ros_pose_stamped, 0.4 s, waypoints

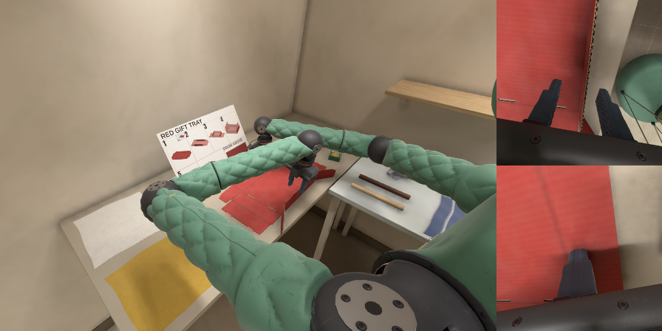R 875 -90 16, -19 -8 -98, 89 41 -21, 0. L 623 -74 90, 8 3 -100, -95 -30 -9, 45. Base. Camera 50 419 701, 73 -36 -58, -42 -91 3
right_pose: {position: {x: 0.8747, y: -0.0897, z: 0.0157}, orientation: {x: -0.536, y: -0.838, z: 0.087, w: 0.057}}
right_gripper: {position: 0.0000}
left_pose: {position: {x: 0.6229, y: -0.0742, z: 0.0898}, orientation: {x: -0.805, y: 0.591, z: -0.024, w: 0.039}}
left_gripper: {position: 0.0449}
base: {forward: 0.0000, left: 0.0000, turn_left: 0.000}

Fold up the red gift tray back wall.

right_pose: {position: {x: 0.8748, y: -0.0898, z: 0.0094}, orientation: {x: -0.536, y: -0.838, z: 0.087, w: 0.057}}
left_pose: {position: {x: 0.6160, y: -0.0814, z: 0.0512}, orientation: {x: -0.840, y: 0.540, z: -0.026, w: 0.042}}
